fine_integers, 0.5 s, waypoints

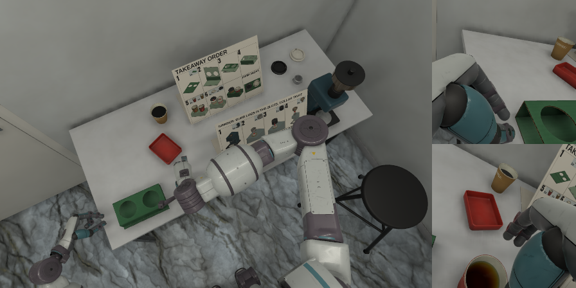R 609 -64 926, -2 0 -100, 94 -34 -2, 104, tips 21 -4 153, 30 120 154, 6 120 155. L 662 315 845, -8 -74 -67, -99 11 1, 0, tips 21 -44 153, 24 -73 155, 9 -54 93. Base. Camera 335 -29 2030, 29 -19 -94, -52 -85 1
60886,-6376,92606,-25624,-17947,273,10387,2092,-422,15298,2979,11992,15446,558,12019,15460,66244,31475,84547,16157,-17960,7178,0,2112,-4375,15346,2395,-7278,15521,855,-5437,9292,0,0,0

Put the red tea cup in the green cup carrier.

60867,-6223,88884,-25631,-17952,275,9041,2108,-24,15321,2974,11519,15468,560,11655,15459,66242,31475,84531,16157,-17959,7176,0,2137,-4399,15343,2336,-7249,15511,856,-5433,9358,0,-25,-1
